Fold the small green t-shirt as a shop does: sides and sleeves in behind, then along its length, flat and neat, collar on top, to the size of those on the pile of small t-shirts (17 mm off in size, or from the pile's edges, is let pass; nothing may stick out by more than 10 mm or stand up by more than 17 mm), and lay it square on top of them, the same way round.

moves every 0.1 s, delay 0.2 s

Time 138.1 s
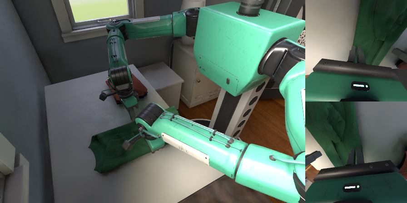C542 R478648383518597486456521587006e455586483 L497648347498597522453479586008e573576280

R481490490503500496505e500495484 L480491489501500495505
R476493488504500496500e500495481 L476493487501500495500
R473496486504500496504e501499477 L472496486502500495504
R471498485504500496500e502502476 L469499484502500495500
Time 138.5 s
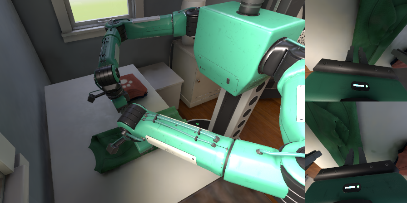C542 R469643378525596492457519588016e455583475 L487643342506597525451481585016e565573285

R469499484503499497503e503501473 L467499483501501495503
R468501484503499497500e504502469 L467501483501501495500
R468503483503500497503e506502467 L466502482501500496503
R470504483503500497500 L468504483500500497500
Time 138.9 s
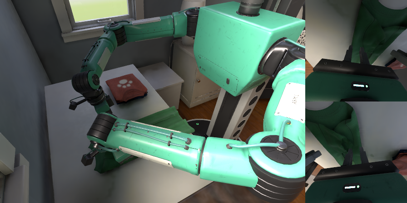C542 R455643371531595498457516589023e456583464 L473643334515595528450483585023e553576293

R472504485502500498500 L470505484500500497500
R476505488502500499500 L474505486500500498500
R481504490502500499500 L479504489500500498500
R490502494 L489502494
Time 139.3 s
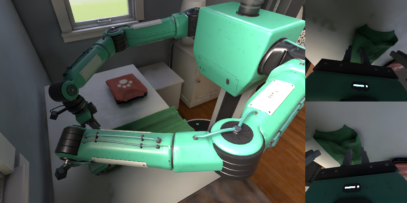C542 R443645365535594501458515589026e458584453 L461645328520594529449484585026e544579302

R497500499500500501503 L498500499499500500503
L502498500499500501503
hold
hold
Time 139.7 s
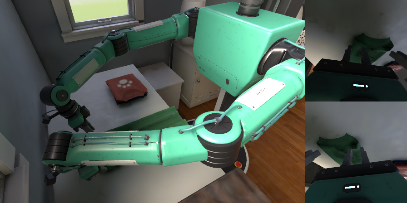C542 R439646363536593502458514589029e460585446 L457646326521593529449485585029e538580309

hold
R501500500 L501501501
R502501501 L502502501
R502503501 L502503500500500500497
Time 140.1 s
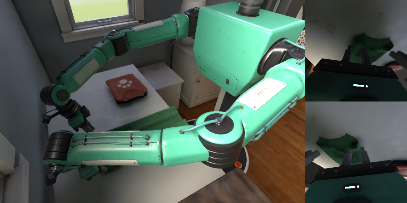C542 R439646363536593502458514589029e460585446 L456646326521593529449485585029e538580309

R501504501 L502503500
R502505501 L502504501500500500497
R502505501 L502505500
R502504502 L502505500
